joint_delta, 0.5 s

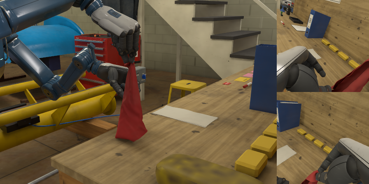R joints 87 66 -69 114 61 -83 80, 757 -373 1180, 17 23 -96, 87 -49 4, 0, tips 22 55 178, 24 74 179, 9 64 89, -14 61 79, -31 60 72. L joints 38 -1 -49 100 1 -68 98, 769 -265 1011, 28 -78 -57, -94 -34 1, 15, tips 22 -40 177, 22 -92 178, 9 -62 106, -14 -57 94, -31 -55 85. Torso joints 380. Camera 681 -1382 1345, 10 96 -28, 99 -11 -1

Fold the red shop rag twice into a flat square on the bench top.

Rt500513496i502488496m500500500r500500500l501500500 L499496499492496505501501t500500500i500500500m500500499r500500500l500500500
